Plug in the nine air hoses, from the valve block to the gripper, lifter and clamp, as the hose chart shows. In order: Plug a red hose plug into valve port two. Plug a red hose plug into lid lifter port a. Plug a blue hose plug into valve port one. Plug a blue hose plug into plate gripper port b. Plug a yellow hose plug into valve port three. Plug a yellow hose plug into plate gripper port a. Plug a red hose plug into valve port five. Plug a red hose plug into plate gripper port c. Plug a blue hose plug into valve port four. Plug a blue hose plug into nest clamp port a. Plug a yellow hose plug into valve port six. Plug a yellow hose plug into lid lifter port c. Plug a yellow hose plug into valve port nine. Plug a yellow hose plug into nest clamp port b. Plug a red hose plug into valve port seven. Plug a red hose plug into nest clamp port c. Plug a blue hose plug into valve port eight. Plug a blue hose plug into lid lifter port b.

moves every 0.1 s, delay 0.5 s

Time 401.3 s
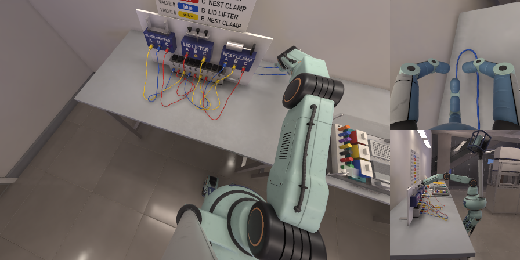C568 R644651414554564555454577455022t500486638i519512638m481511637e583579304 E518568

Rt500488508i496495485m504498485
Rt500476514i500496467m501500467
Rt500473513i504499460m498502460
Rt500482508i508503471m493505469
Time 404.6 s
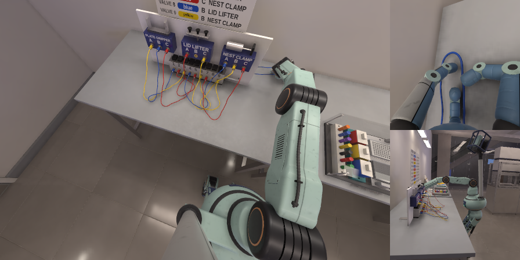C568 R647664412556564553454577456011t500497648i517509608m484509609e584588305 E518568

R485502452499510500500
R482502452499510500500t500506497
R481502453499510500500t500506496
R479502454499510501500t500507496
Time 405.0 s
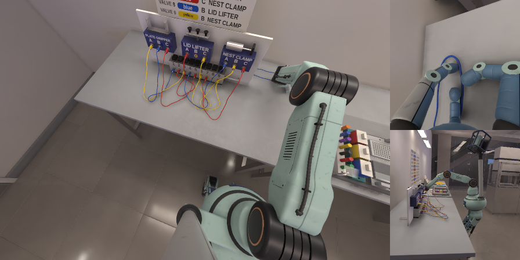C568 R646664394561564547449577461011t500498648i517509608m484509609e583570301 E518568

R478502455499510501500
R478502455499510500500
R477502455498510500500
R477502455498510500500
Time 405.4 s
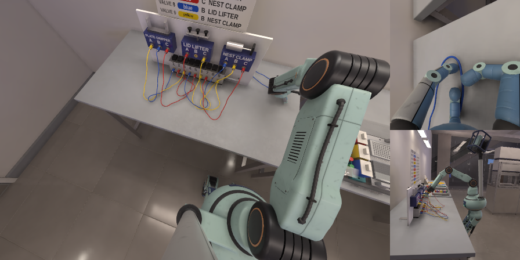C568 R639664373567563538444577469010t500499647i517509608m484509609e579557297 E518568

R476502456499510500500
R476502456499510501500
R476502456499510501500
R476502456499510500500
